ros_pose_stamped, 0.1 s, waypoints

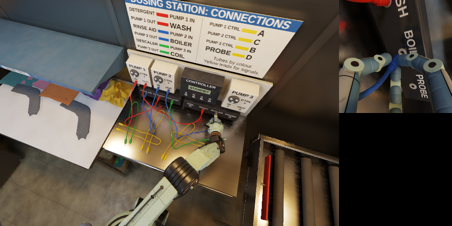R 743 -220 969, 91 16 -39, 38 -72 58, 12, tips 0 -16 146, 10 6 145, -12 7 146. Base. Camera 199 -141 1909, 44 20 -88, 38 -93 -2
pose: {position: {x: 0.7434, y: -0.2200, z: 0.9693}, orientation: {x: 0.758, y: 0.345, z: 0.535, w: 0.138}}
gripper: {position: 0.0118}
thumb: {thumb_x: 0.0000, thumb_y: -0.0155, thumb_z: 0.1460}
index: {index_x: 0.0104, index_y: 0.0056, index_z: 0.1447}
middle: {middle_x: -0.0124, middle_y: 0.0073, middle_z: 0.1460}
base: {forward: 0.0000, left: 0.0000, turn_left: 0.000}

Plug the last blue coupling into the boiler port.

pose: {position: {x: 0.7468, y: -0.2200, z: 0.9702}, orientation: {x: 0.758, y: 0.343, z: 0.537, w: 0.140}}
gripper: {position: 0.0000}
thumb: {thumb_x: 0.0000, thumb_y: -0.0118, thumb_z: 0.1444}
index: {index_x: 0.0074, index_y: 0.0044, index_z: 0.1432}
middle: {middle_x: -0.0076, middle_y: 0.0043, middle_z: 0.1429}
base: {forward: 0.0001, left: -0.0001, turn_left: 0.000}
